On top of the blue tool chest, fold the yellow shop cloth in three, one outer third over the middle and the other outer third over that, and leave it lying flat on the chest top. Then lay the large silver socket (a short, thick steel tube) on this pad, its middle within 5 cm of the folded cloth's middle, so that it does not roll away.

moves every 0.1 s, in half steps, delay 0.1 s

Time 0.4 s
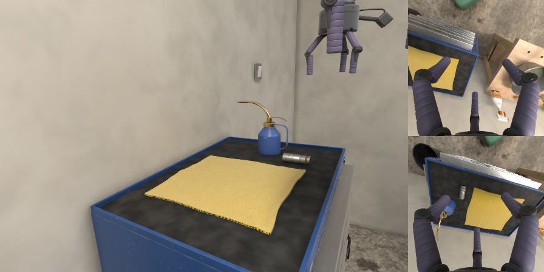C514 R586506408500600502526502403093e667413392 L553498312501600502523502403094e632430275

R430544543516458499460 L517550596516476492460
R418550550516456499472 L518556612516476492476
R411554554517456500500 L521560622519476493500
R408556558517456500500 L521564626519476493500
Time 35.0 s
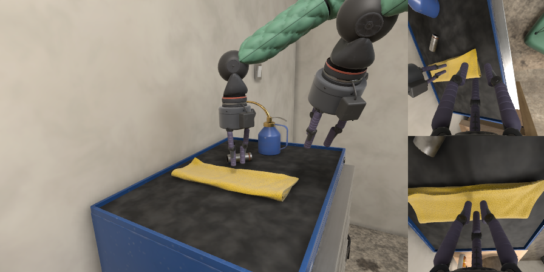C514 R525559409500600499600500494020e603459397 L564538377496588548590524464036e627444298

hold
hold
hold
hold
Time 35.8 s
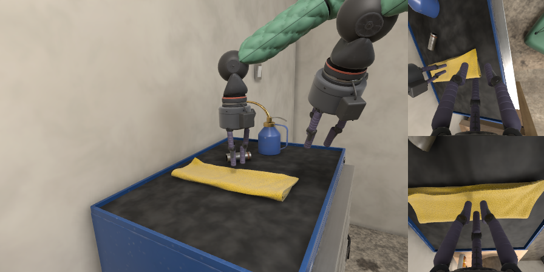C514 R525559409500600499600500494020e603459397 L564538377496588548590524464036e627444298

R507448538500474500500
R512444557500462500540
R516454583500454500540
R519470603500450500540
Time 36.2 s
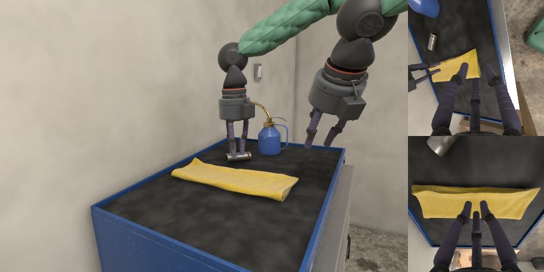C514 R525553414500600499600500506020e605457398 L564538377496588548590524464036e627444298

R519488616501450502540
R520506618501450502540
R519518608503450501524
R517526591503450501500
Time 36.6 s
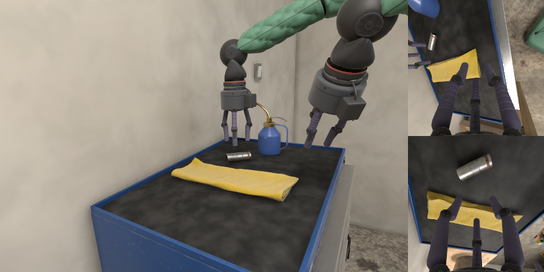C514 R528550434500600499593500536060e607461407 L564538377496588548590524464036e627444298

R514534565502454499500
R510532541500460500500
R507524521500474500500
hold
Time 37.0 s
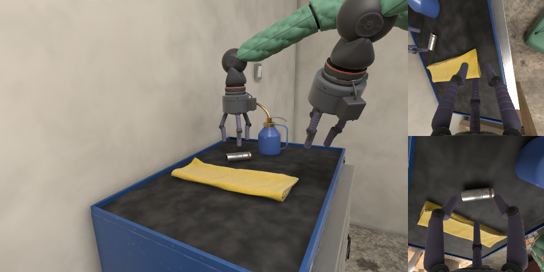C514 R529555444500600500583500556075e606467410 L564538377496588548590524464036e627444297

hold
hold
hold
hold
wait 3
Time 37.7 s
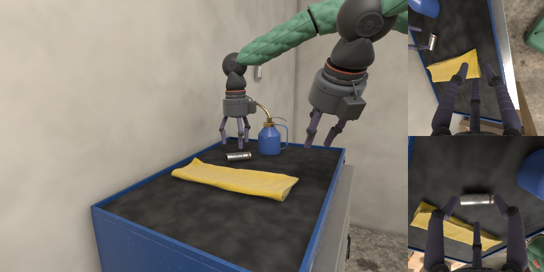C514 R530557445500600500580500561075e606468410 L564538377496588548590524464036e627444298

hold
R504510499501498502500
R504526499
R504546499
R504556499500498500500
R502550499
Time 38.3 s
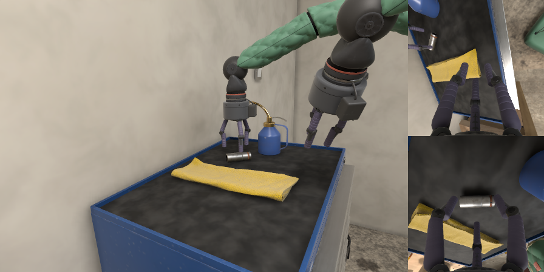C514 R530561445500600500579500561075e606470411 L564538377496588548590524464036e627444298

R502536499
R504520499
hold
hold
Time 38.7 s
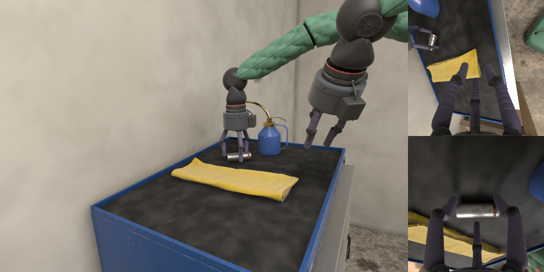C514 R530569445500600500579500562075e604474411 L564538377496588548590524464036e627444297

R503498497500500500460
R503496497500500500460
R503496497500500500460
hold
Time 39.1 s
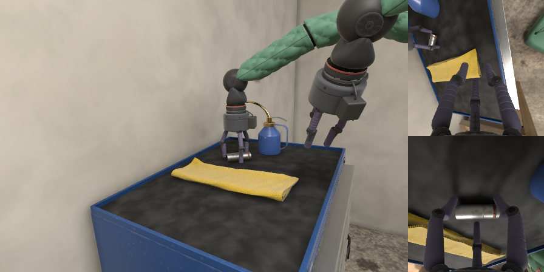C514 R530569445500600500579500562075e604474411 L564538377496588548590524464036e627444297

R504496499500500500460
R504496499500500500463
hold
hold
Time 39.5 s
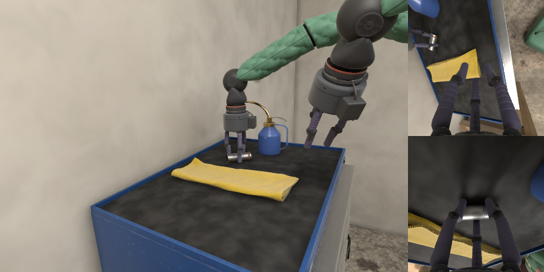C514 R530569445500600499579500562042e604475411 L564538377496588548590524464036e627444298

hold
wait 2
R502480493503506501500
R501462485503514501500
R496438470501524502500
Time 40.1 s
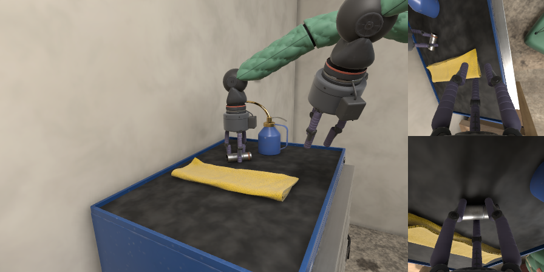C514 R530568445500600500580500560041e605473411 L564538378496588548590524464036e627444298

R491424450500534500500
R485424421499540498500
R478434395499542498500
R472458372500544500500
